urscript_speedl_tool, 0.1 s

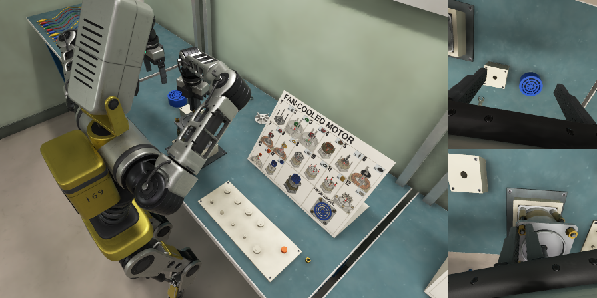R -110 685 849, 0 100 0, 83 1 -55, 12. L -272 637 1005, 0 100 0, -64 1 77, 110. Base. Camera 863, 0 73 68, 100 0 0

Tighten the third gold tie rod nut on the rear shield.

speedl(in_tool([0.000, 0.000, 0.000, 0.01, 0.00, 2.04]), a=5) # right
rq_move(254) # right
speedl(in_tool([0.000, 0.000, 0.000, 0.00, 0.00, 0.00]), a=5) # left
rq_move(0) # left
set_base([0.000, 0.000, 0.00])
